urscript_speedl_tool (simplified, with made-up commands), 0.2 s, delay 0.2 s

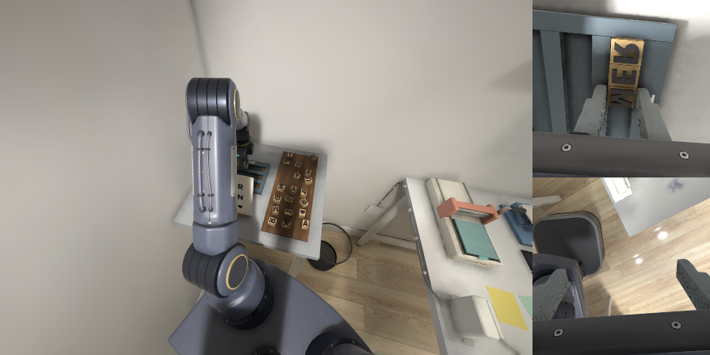R 530 249 -60, 0 100 0, 81 0 -59, 110. L -97 647 585, 0 100 0, 24 0 97, 30. Base. Head 36 52. Camera 1483, 0 79 62, 100 0 0

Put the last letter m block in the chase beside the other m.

right: speedl(in_tool([0.000, 0.000, 0.000, 0.00, 0.00, 0.00]), a=5)
right: rq_move(0)
left: speedl(in_tool([0.000, 0.000, 0.000, 0.00, 0.00, 0.00]), a=5)
left: rq_move(157)
set_base([0.000, 0.000, 0.00])
set_head([0.00, 0.00])
